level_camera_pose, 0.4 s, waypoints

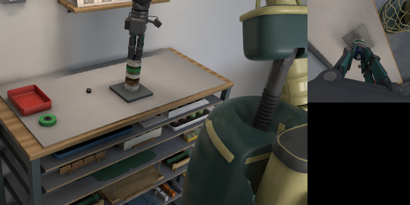R 0 572 1289, 0 100 0, -12 0 -99, 25. Camera 756, 7 52 85, 99 -12 0
R500643572500600500488500401025

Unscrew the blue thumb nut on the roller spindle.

R500642572500600500509500400000
